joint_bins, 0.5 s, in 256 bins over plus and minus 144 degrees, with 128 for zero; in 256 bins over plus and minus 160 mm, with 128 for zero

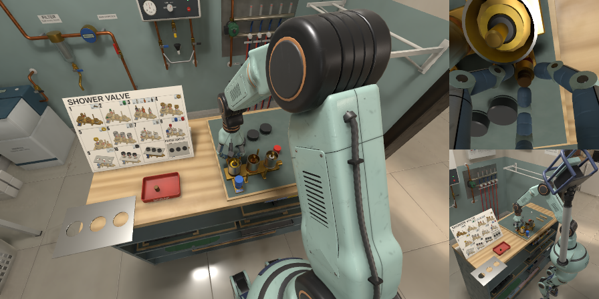R joints -4 27 105 -1 41 -37, 470 31 67, -1 0 -100, 76 65 -1, 28, tips 0 -22 146, 19 11 146, -19 11 146. Torso joints 285. Base. Head -17 52. Camera 44 188 669, 59 -18 -78, -30 -96 0

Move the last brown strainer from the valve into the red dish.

128 128 128 128 128 128 21 128 135 128 122 124 128 134 125 128 128 128 128 128 128 128
